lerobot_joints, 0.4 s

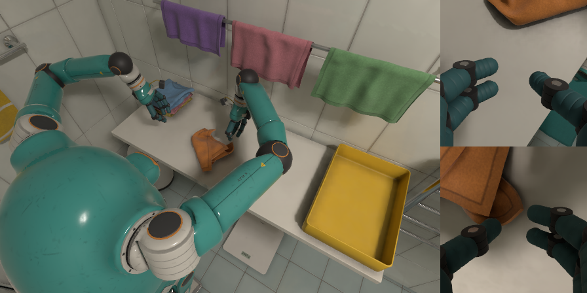R joints 89 33 -60 68 -88 103 -128, 512 -72 930, -25 5 -97, 97 2 -25, 22, tips 0 -20 144, 12 20 146, -12 19 146. L joints 62 73 -32 131 -90 82 -75, 397 165 1001, 20 -35 -91, -82 -57 4, 27, tips 0 23 146, 12 -22 147, -12 -22 147. Torso joints 465. Base. Camera -12 -407 1667, 48 37 -79, 58 -81 -2
{"right_j1.pos": 89.1, "right_j2.pos": 33.2, "right_j3.pos": -60.0, "right_j4.pos": 67.9, "right_j5.pos": -88.4, "right_j6.pos": 102.5, "right_j7.pos": -127.9, "right_grip.pos": 17, "right_thumb_x.pos": 0.0, "right_thumb_y.pos": -19.6, "right_thumb_z.pos": 144.4, "right_index_x.pos": 11.5, "right_index_y.pos": 20.0, "right_index_z.pos": 146.0, "right_middle_x.pos": -11.5, "right_middle_y.pos": 19.0, "right_middle_z.pos": 145.7, "left_j1.pos": 62.1, "left_j2.pos": 72.6, "left_j3.pos": -32.5, "left_j4.pos": 130.7, "left_j5.pos": -90.0, "left_j6.pos": 81.6, "left_j7.pos": -75.1, "left_grip.pos": 22, "left_thumb_x.pos": 0.0, "left_thumb_y.pos": 22.8, "left_thumb_z.pos": 145.5, "left_index_x.pos": 11.5, "left_index_y.pos": -21.8, "left_index_z.pos": 146.8, "left_middle_x.pos": -11.5, "left_middle_y.pos": -21.6, "left_middle_z.pos": 146.8, "t1.pos": 465.3, "forward.pos": 0.0, "left.pos": 0.0, "turn_left.pos": 0.0}

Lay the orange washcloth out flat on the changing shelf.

{"right_j1.pos": 87.8, "right_j2.pos": 30.8, "right_j3.pos": -62.0, "right_j4.pos": 64.7, "right_j5.pos": -89.5, "right_j6.pos": 100.5, "right_j7.pos": -129.6, "right_grip.pos": 22, "right_thumb_x.pos": 0.0, "right_thumb_y.pos": -22.8, "right_thumb_z.pos": 145.0, "right_index_x.pos": 11.5, "right_index_y.pos": 21.4, "right_index_z.pos": 147.4, "right_middle_x.pos": -11.5, "right_middle_y.pos": 22.0, "right_middle_z.pos": 146.5, "left_j1.pos": 61.9, "left_j2.pos": 72.7, "left_j3.pos": -32.3, "left_j4.pos": 130.7, "left_j5.pos": -89.9, "left_j6.pos": 81.4, "left_j7.pos": -75.3, "left_grip.pos": 22, "left_thumb_x.pos": 0.0, "left_thumb_y.pos": 23.6, "left_thumb_z.pos": 145.0, "left_index_x.pos": 11.5, "left_index_y.pos": -22.6, "left_index_z.pos": 146.2, "left_middle_x.pos": -11.5, "left_middle_y.pos": -22.0, "left_middle_z.pos": 147.4, "t1.pos": 465.1, "forward.pos": 0.0, "left.pos": 0.0, "turn_left.pos": 0.0}
